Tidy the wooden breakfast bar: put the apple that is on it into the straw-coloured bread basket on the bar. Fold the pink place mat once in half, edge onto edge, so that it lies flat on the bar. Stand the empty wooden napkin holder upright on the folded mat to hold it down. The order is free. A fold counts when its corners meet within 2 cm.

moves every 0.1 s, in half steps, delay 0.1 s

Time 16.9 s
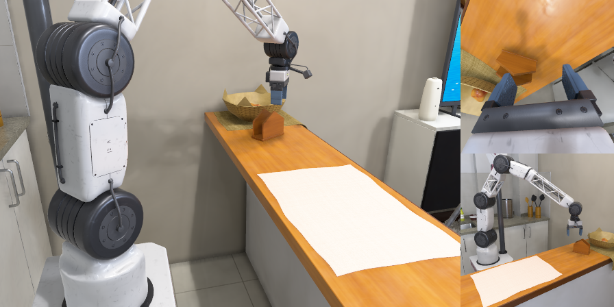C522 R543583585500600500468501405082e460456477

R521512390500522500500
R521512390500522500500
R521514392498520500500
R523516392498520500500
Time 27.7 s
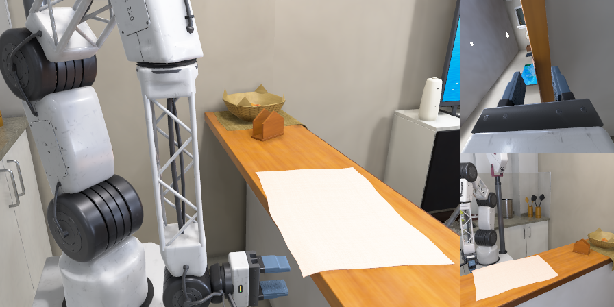C522 R528627404599501513499600500048e463471408

R532498505
R547496509500498500500
R555494509
R554496508
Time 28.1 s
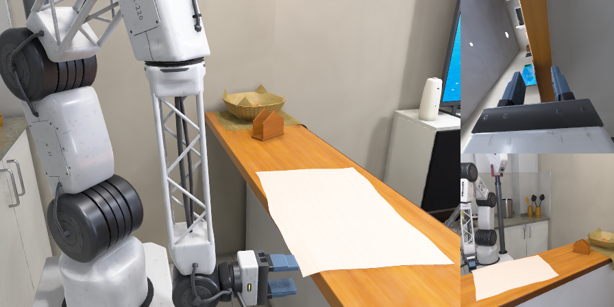C522 R535626406599501513499600500048e467471410

R539498507500500498460
R521496505500500498460
R506494501500500500460
R500492500
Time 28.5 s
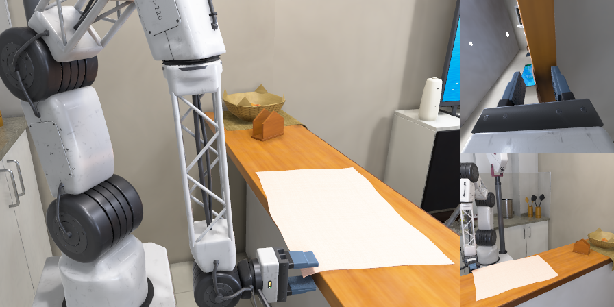C522 R542625407599500514500600500048e469471411

R500494500500500500460
R500496500500500500469
hold
hold
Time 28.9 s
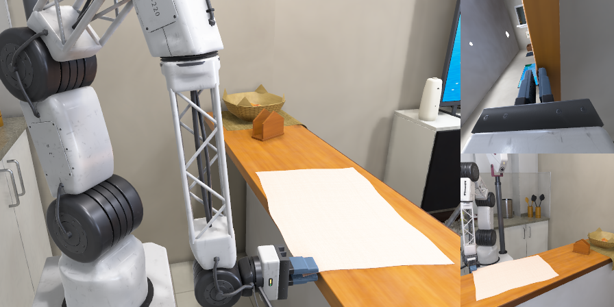C522 R542624407599500514500600500006e468470412

hold
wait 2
R504490501492500500500
R508482502481500502500
R512474503470498503500
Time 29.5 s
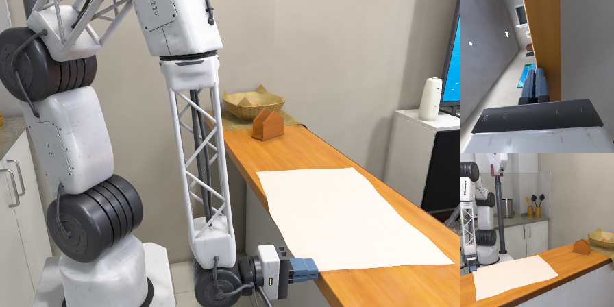C522 R542624407599501514500600498002e467470412

R519470504464498504500
R525468508462498504500e465468527
R526470512462498504500e469472526
R518476512460496503500
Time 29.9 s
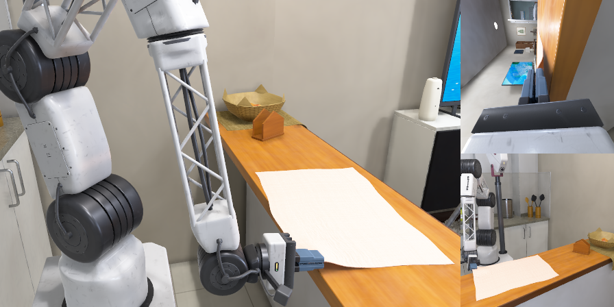C522 R545618408599507514496597474002e458464417

R518476512460496503500
R515478514460496505500
R514478518462494506500
R514478518462494506500
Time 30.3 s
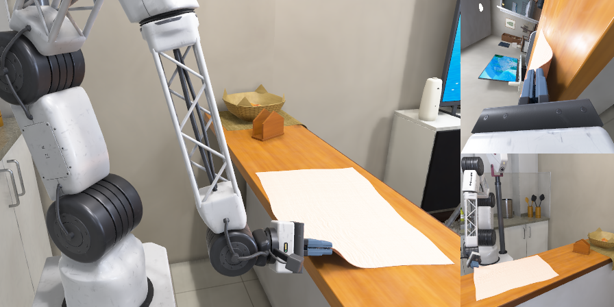C522 R549613411598514514495585448002e450459423

R514480520460492505500
R514480522460492505500
R515480524462492504500
R513482525462492504500
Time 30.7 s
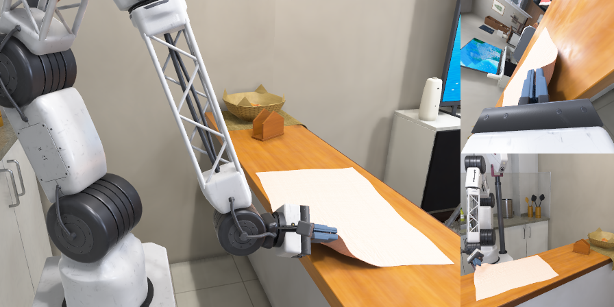C522 R552609415597522514495567426002e440456427

R513482525462490504500
R512482527462488504500
R512482529462488504500
R511484531462488504500
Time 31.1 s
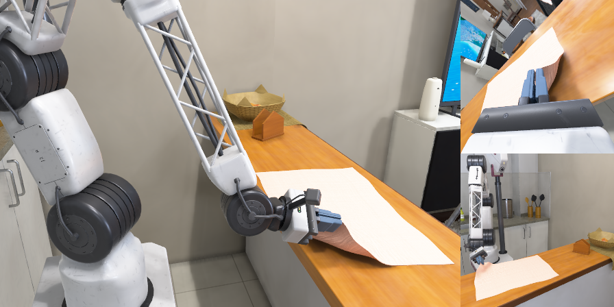C522 R555605420595528513499544410002e433455430

R509486531463488502500
R509486533463488502500
R509486533463486502500
R506486534463486502500
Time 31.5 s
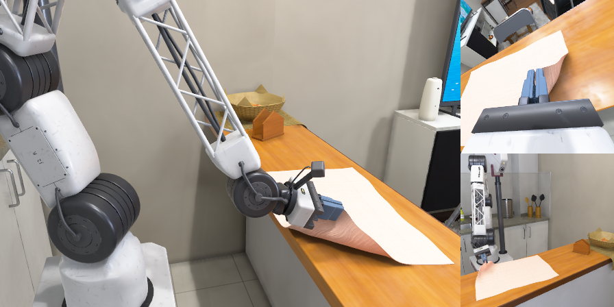C522 R557602427593533513507518402002e426454432

R506486536463486502500
R506486538463486502500
R506488538463484500500
R505490540463484500500
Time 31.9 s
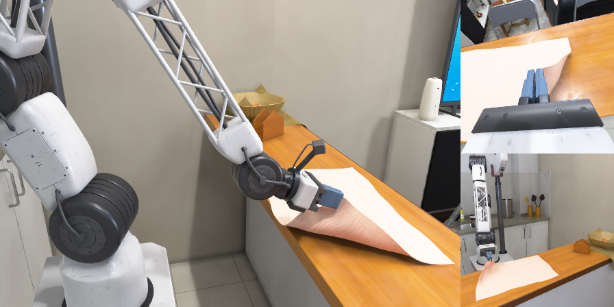C522 R559599435591539512518488402002e419454432

R505490540465484500500
R503490542465484500500
R501490541464484498500
R501490541464482498500
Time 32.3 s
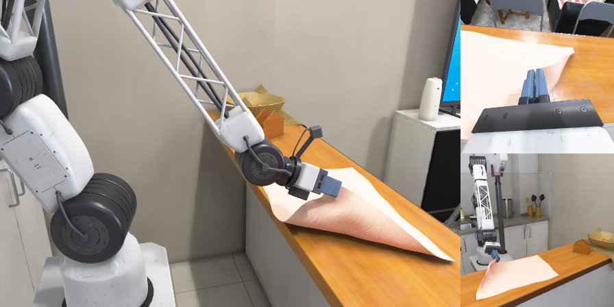C522 R559597443590542512528467410002e416455432

R500492543464482498500
R500492543464482498500
R498494545466482496500
R498494545466482496500
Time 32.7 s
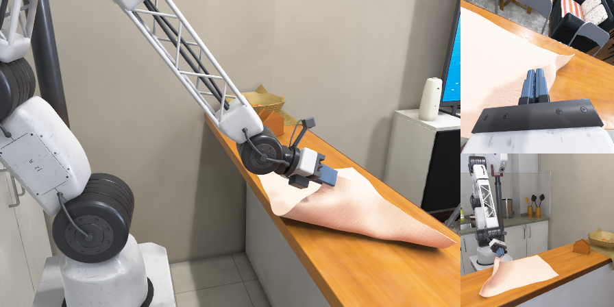C522 R560595453589544512538442428002e414455430

R496494544464482496500
R496494544464482494500
R496496544464482494500
R496498544464482494500
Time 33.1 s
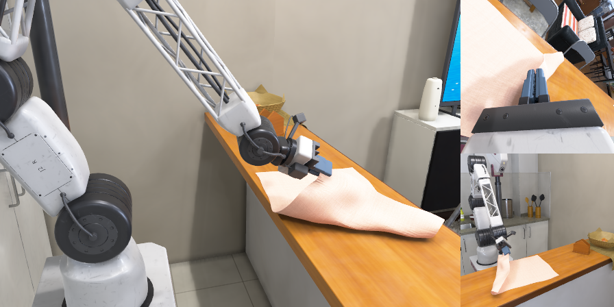C522 R559594461589544512543427447002e415454429

R494498544464482494500
R492498545464482496500
R492498545466482496500
R492500543466482494500
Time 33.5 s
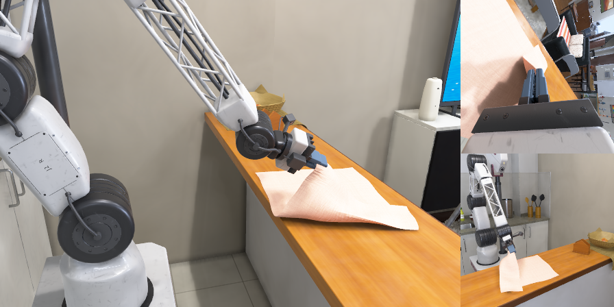C522 R558594470589544512545415474002e419452430

R489502547466484494500
R481504565474488496500
R474506584486492497500
R466512593
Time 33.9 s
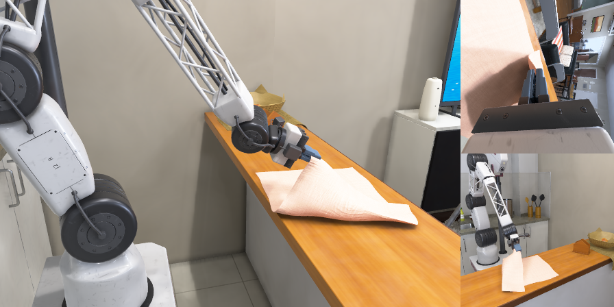C522 R555594481589544512544410498002e423450431

R462516596498498498500
R454522592
R449528589500498498500
R442538583501498496500
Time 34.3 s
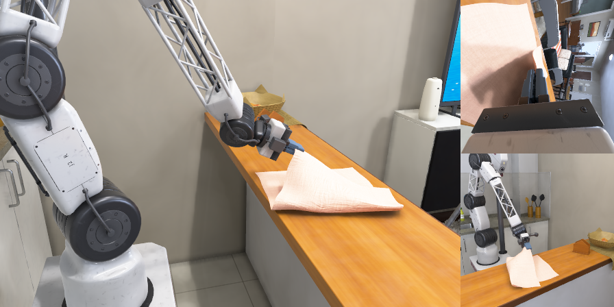C522 R547597500590542512543410501002e431449437

R437548576501500496500
R441552558
R455548537502498498500
R473532518500498498500
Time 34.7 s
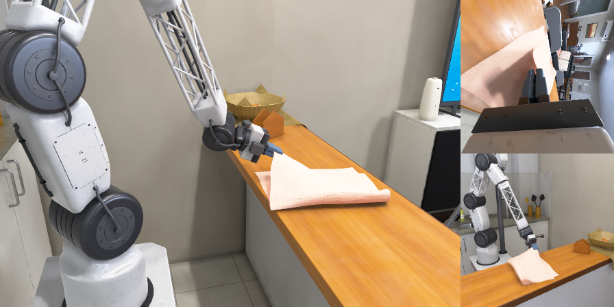C522 R535606516591541512541409501002e439451449

R488514506
R498502502500500500500
hold
hold
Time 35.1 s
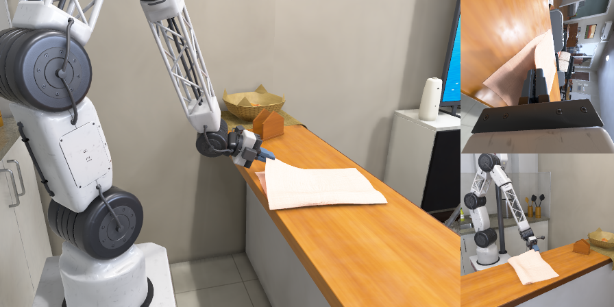C522 R531610518591540513540408501002e441453453

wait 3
R496512501
R491526502500500498500
R488536506
R487542505500500498500
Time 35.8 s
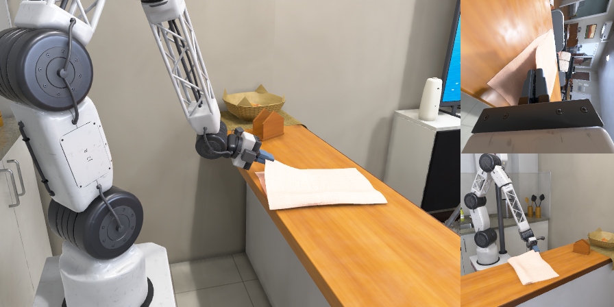C522 R530614519591539513539408500002e444455457

R487538505500500498500
R489532504500500498500
R493518503
hold
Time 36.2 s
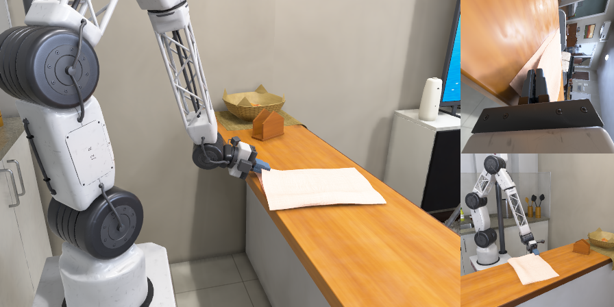C522 R528620520592538513538408500002e447458463

hold
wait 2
R500496500500500500513
R500494500
R500492500
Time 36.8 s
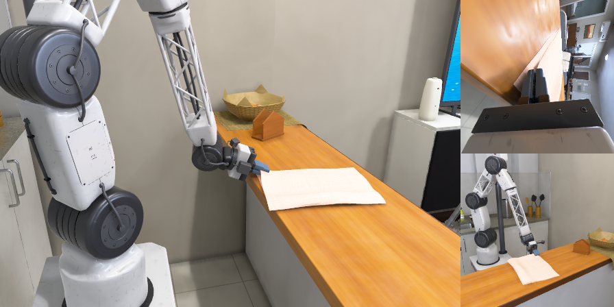C522 R528621520592538513538408500002e447458464

R498490500
R488488499
R476488497
R462486495
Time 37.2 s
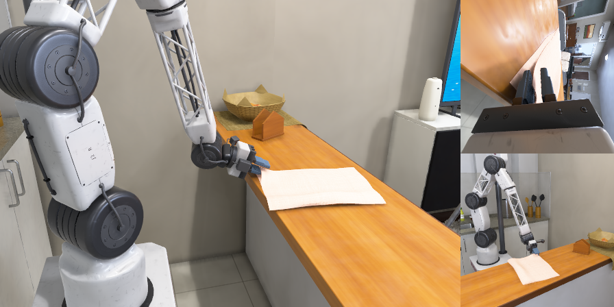C522 R527619520592538513538408500015e446457462

R456484494
R460484495
R468486495
R482492498
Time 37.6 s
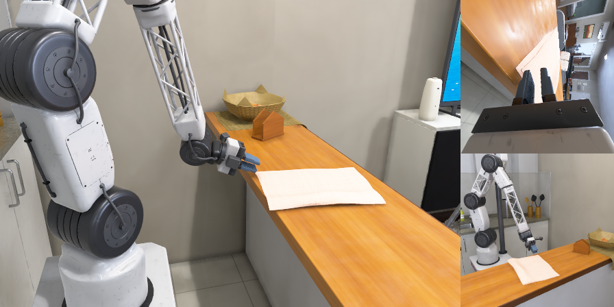C522 R519616519592538513538408500015e440454457

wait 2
R500500500
hold
R498494500502496500500
R498484502506490501500
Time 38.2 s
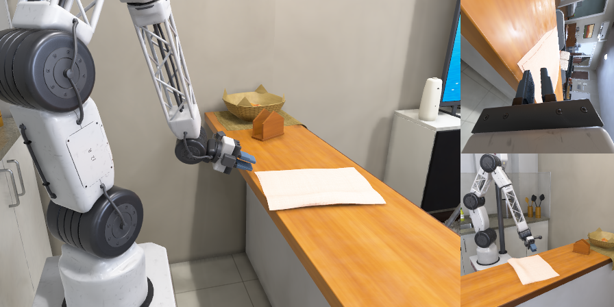C522 R516615518592538513538408500015e438454455

R495472503512482503500
R494460507515474506500
R493452511519468508500e442494396
R494446517520468513500
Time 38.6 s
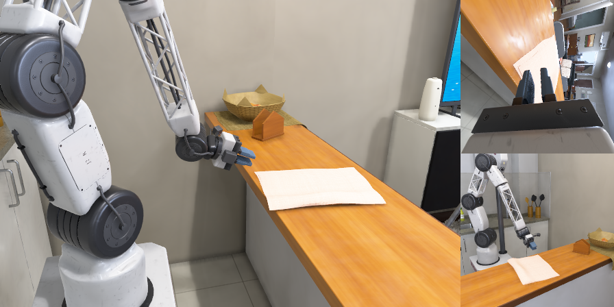C522 R515609519589538526540408498015e433452444

R496446526521470517540
R500446537520472519540
R503452548517474522540
R509458560516478528540
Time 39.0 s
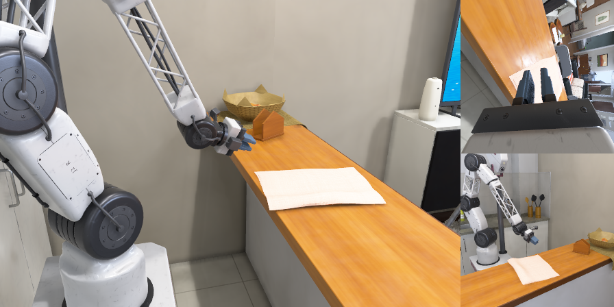C522 R515598525576541550551414494015e421452426

R512468571515484532540
R517480578512490536540
R518486580508498537536
R520488581506504536500
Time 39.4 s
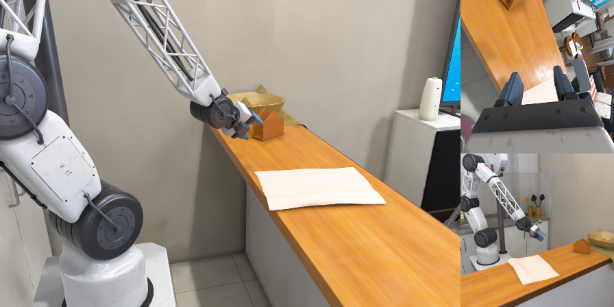C522 R517591539559550563569428493055e419452425

R519488578504510536500
R520490574502514535500
R516492563501514531500
R512494546499510522500
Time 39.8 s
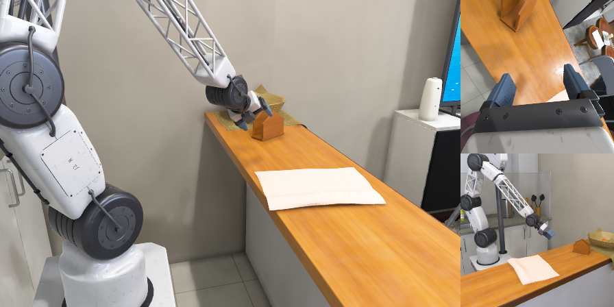C522 R522589555548562562584448486088e427451434

R507494532498508516500
R506496528499508514500e520488527
R506498526499508514500e525478534
R507496524499506512500e528472537
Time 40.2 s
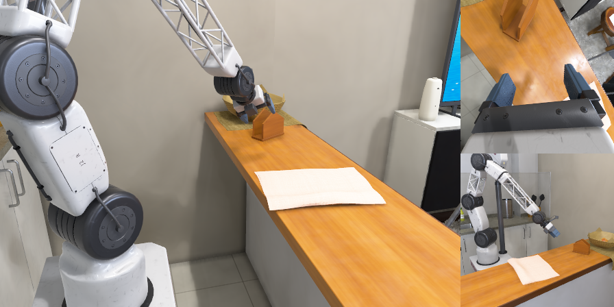C522 R524588563543569558590460480088e432449441

R506494520498504510500e525472534
R505498515498504508500e522476530
R505500513499504506500e520480527
R505498513499504506500e517484524
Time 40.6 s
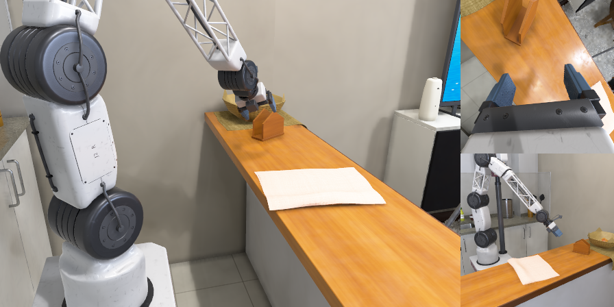C522 R525587567541573555591467476088e437444448

R505496513499504506500e514488520
R503500515499504506500e511492517
R501502515498504508500e509498514
R503500515498504508500e508500512
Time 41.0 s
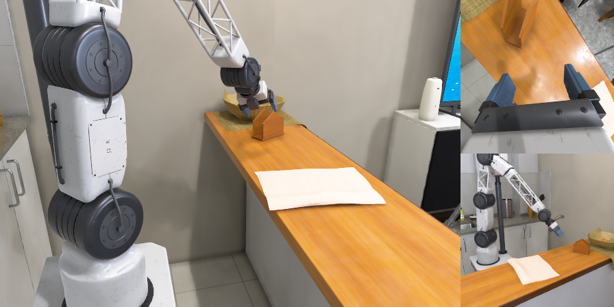C522 R526587570539575553592471474088e440441452

R503498513498504508500
R506498526497508514500
R512494546493514521500
R515494559490520526500
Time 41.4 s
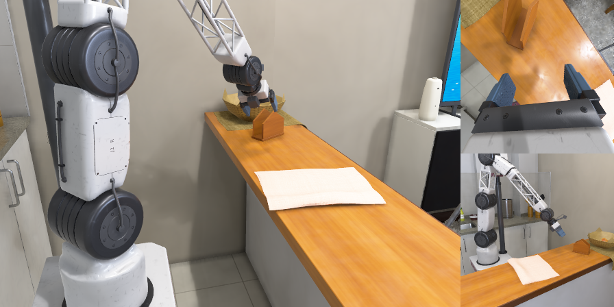C522 R527587573536579550593477471088e442442455

R517496561487522528500
R517498561485524527500
R515502559484524527500
R515504559482524527500
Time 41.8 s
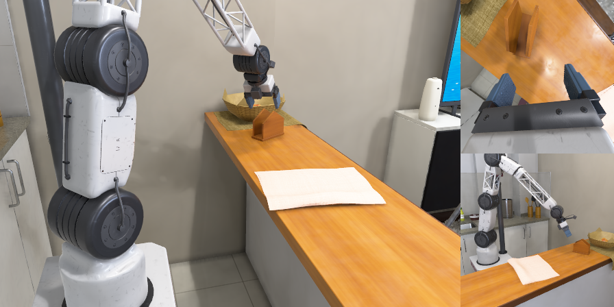C522 R530586586526589538590491458088e448444465

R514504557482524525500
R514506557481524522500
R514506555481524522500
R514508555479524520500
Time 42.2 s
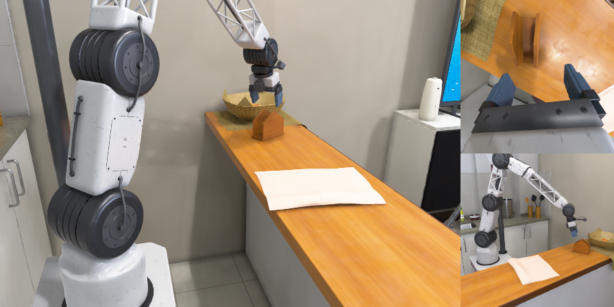C522 R533587599513597520581501441088e458450483

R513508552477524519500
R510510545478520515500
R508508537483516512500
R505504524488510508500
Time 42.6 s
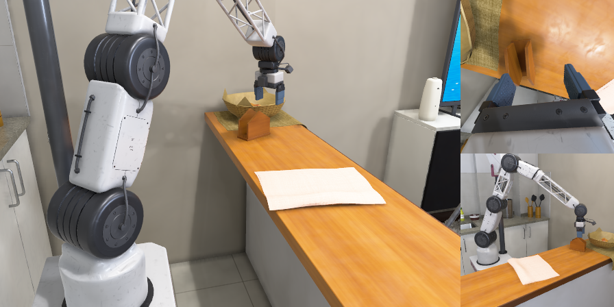C522 R536588608504600505571501430088e464456493

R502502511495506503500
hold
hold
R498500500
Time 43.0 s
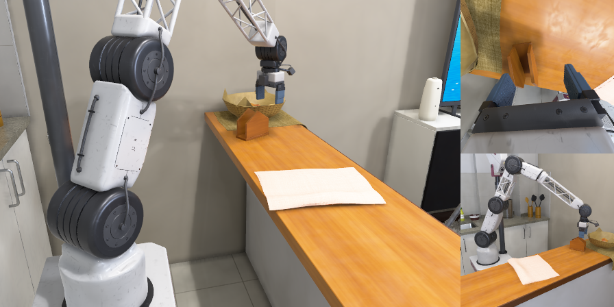C522 R536589611500600500567500426088e466458498

R488502499
R473502500
R452504501500502500500
R440508501
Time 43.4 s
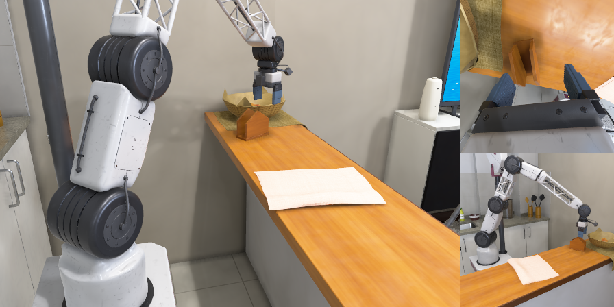C522 R533589611501600500567500426088e465457497

R440518501500502502500
R452528501
R471544502500502500500
R487552501
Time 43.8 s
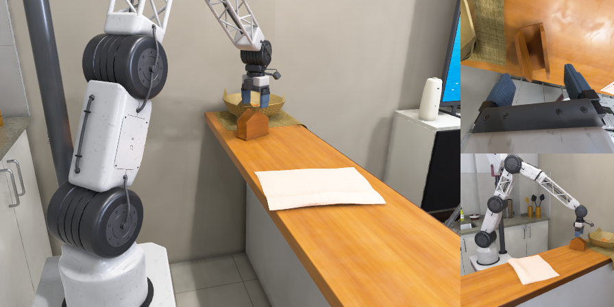C522 R521595612500600500566500425088e460457498

R498558500
R500556500
R500548500
R500536500
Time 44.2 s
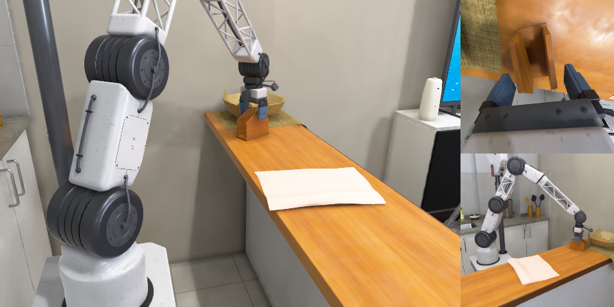C522 R521606612500600500566500425088e462459502

R500520500
hold
hold
R500500500500500500494
hold
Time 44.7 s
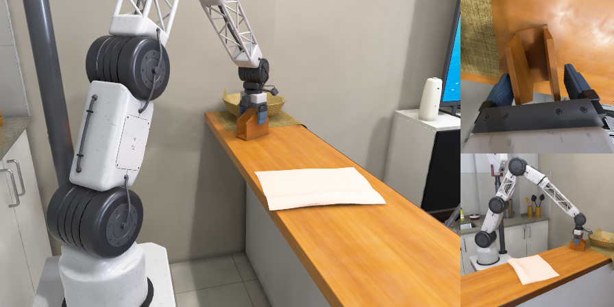C522 R521609612500600500566500425088e464461505

hold
R500500498500500500494
hold
R500500500500500500494
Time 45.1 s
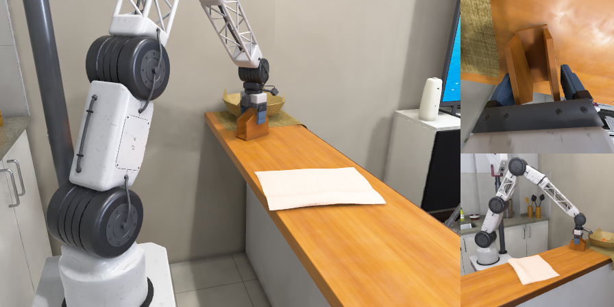C522 R521609612500600500566500425077e464461505

hold
R500500500500500500494
hold
R500500500500500500494
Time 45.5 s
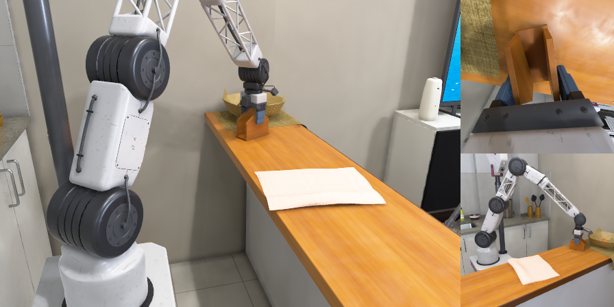C522 R521609612500600500566500425065e464461505

hold
R500500500500500500494
hold
R500500500500500500494
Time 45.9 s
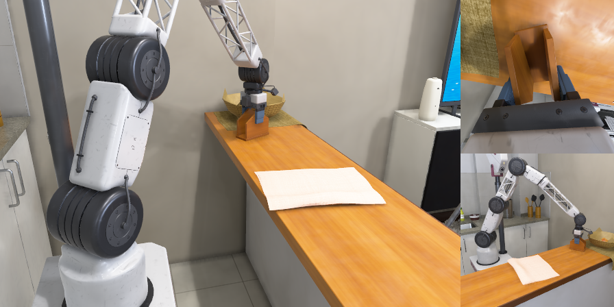C522 R521609612500600500566500425058e464461505

R500498500
R503486497500502500500
R504470493500504500500
R506446485500506500500
R510428474500510500500
R517420453500512500500
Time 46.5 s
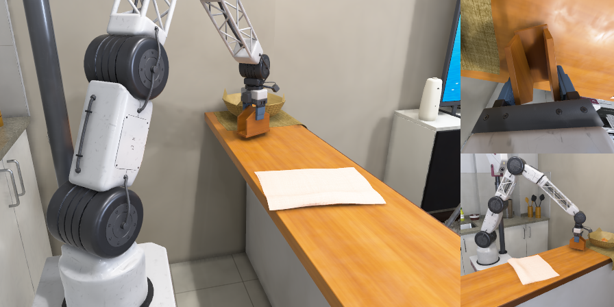C522 R521604610500600500564500423058e462459501

R523426436500514500500
R529442418500516500500
R534462407500516500500
R535484399500514500500
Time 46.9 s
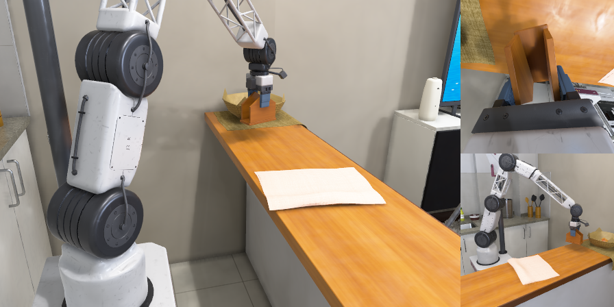C522 R527588595500600500554500416058e458450483

R538494398500512500500
R538500398500512500500
R536498397500512500500
R536498397498514500500
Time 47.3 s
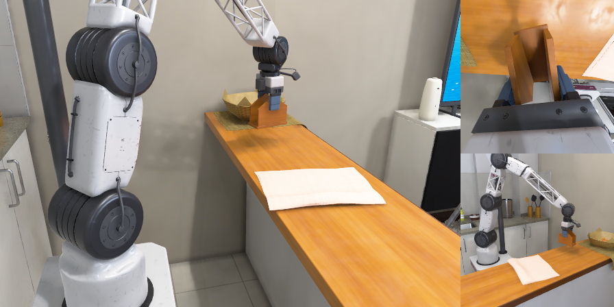C522 R534587574500600501546501411058e456447470

R536498397498514500500
R538500398500512500500
R538500398500512500500
R536500397498512500500
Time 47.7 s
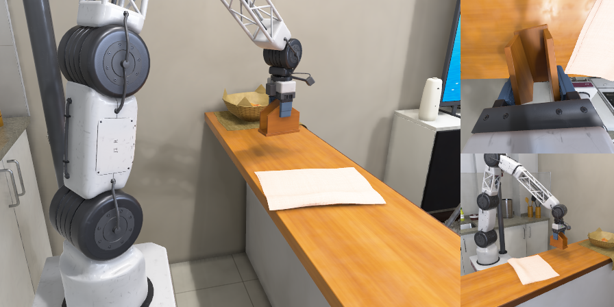C522 R541587555500600501539501408058e454445462

R538498398498512500500
R538498398500512500500
R538498398500514500500
R538498398500514500500
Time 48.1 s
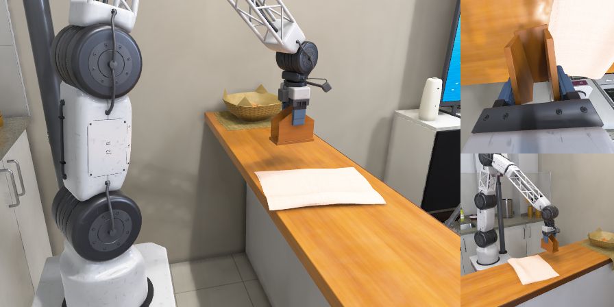C522 R548587533500600501531501405058e451443453

R538498398498512500500
R536502397498512500500
R536504397498512500500
R537514404500512500500
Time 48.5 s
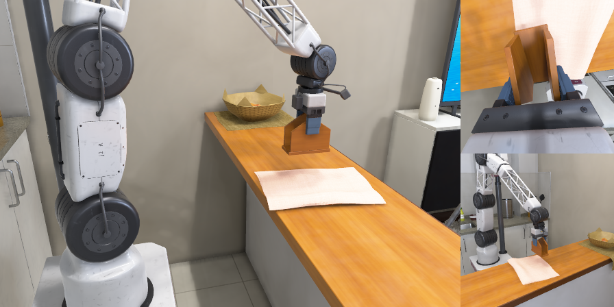C522 R556587512500600501521501402058e449442447

R532530413500512500500
R526546432
R520554449e541502507
R514548466498500500500
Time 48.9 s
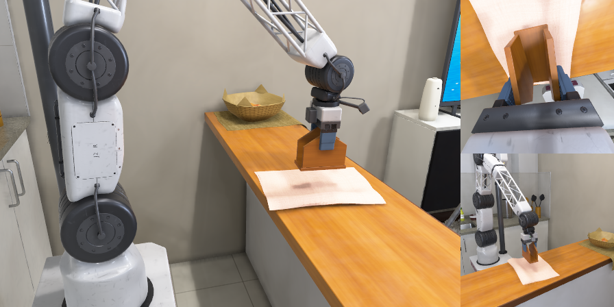C522 R562592494500600501514501401058e452443444

R509542478
R505524489
R500504498
hold
